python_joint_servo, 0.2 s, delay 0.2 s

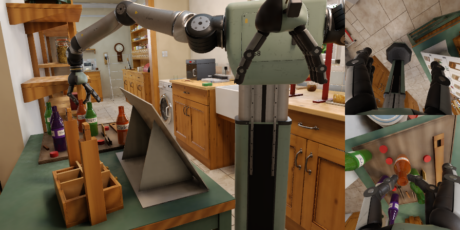R joints 36 119 -114 53 -26 58 -60, -83 -873 1021, 1 0 -100, -43 90 0, 17, tips 0 -18 144, 23 89 140, 0 17 146, -23 89 140. L joints 128 4 -105 90 -77 37 -94, 484 -42 1176, 0 0 -100, 0 -100 0, 126, tips 0 76 145, 23 -74 147, 0 -74 147, -23 -74 147. Torso joints 781. Base. Camera 1036 -131 1227, -95 -23 -23, -22 97 -5
right.servo_j([0.620, 2.075, -1.992, 0.927, -0.449, 1.015, -1.041])
right.gripper.move(0.017)
right.move_thumb(0.000, -0.018, 0.144)
right.move_index(0.023, 0.089, 0.140)
right.move_middle(0.000, 0.017, 0.146)
right.move_ring(-0.023, 0.089, 0.140)
left.servo_j([2.226, 0.061, -1.839, 1.572, -1.347, 0.654, -1.645])
left.gripper.move(0.126)
left.move_thumb(0.000, 0.076, 0.145)
left.move_index(0.023, -0.074, 0.147)
left.move_middle(0.000, -0.074, 0.147)
left.move_ring(-0.023, -0.074, 0.147)
torso.move(0.781)
base.move(0.000, 0.000, 0.000)

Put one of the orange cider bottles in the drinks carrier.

right.servo_j([0.566, 2.107, -1.950, 0.934, -0.455, 1.050, -1.044])
right.gripper.move(0.002)
right.move_thumb(0.000, -0.001, 0.137)
right.move_index(0.023, 0.081, 0.144)
right.move_middle(0.000, -0.010, 0.133)
right.move_ring(-0.023, 0.081, 0.143)
